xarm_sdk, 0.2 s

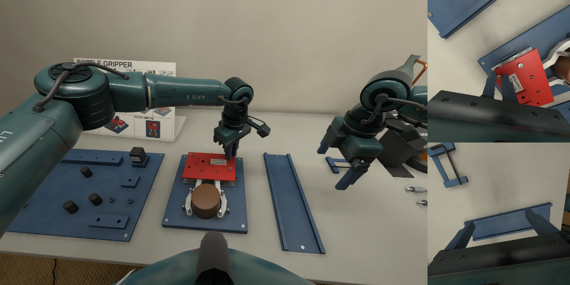R 400 -310 937, 0 0 -100, -100 9 0, 110. L 488 -54 891, 0 0 -100, -68 73 0, 14. Base. Head 0 42. Camera 113 0 1279, 74 0 -67, 0 -100 0
right.set_servo_cartesian([400.4, -310.1, 937.0, 179.9, 0.0, -95.3])
right.set_gripper_position(850)
left.set_servo_cartesian([487.9, -54.5, 891.3, 180.0, 0.2, -137.2])
left.set_gripper_position(112)
base.move(0.0, 0.0, 0.0)
head.move(0.1, 42.0)

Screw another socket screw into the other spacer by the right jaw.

right.set_servo_cartesian([400.4, -310.2, 936.7, 179.9, 0.0, -95.3])
left.set_servo_cartesian([487.7, -54.3, 891.5, 180.0, 0.2, -107.2])
head.move(-0.1, 42.0)
